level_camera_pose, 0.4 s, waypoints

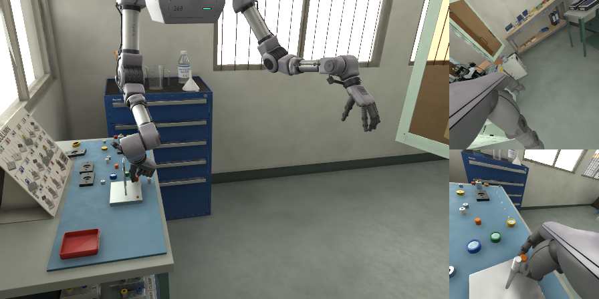R -318 665 1190, -33 94 10, 48 8 87, 2, tips 16 34 124, 21 56 125, 5 45 63, -12 42 56, -28 40 52. L 503 437 1246, 0 100 0, -49 0 87, 96, tips 15 12 123, 26 -105 124, 5 -106 125, -16 -106 122, -40 -102 103. Base. Camera 703, 1 41 91, 100 -3 0
R420666547467594510548508587002t500500500i500500500m500500500r500500500l500500500 L626609561500600500451500587096t500500500i500500500m500500500r500500500l500500500 B500500500

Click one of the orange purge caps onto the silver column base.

R420666548467594510548508587005t500498500i500502500 L626609562
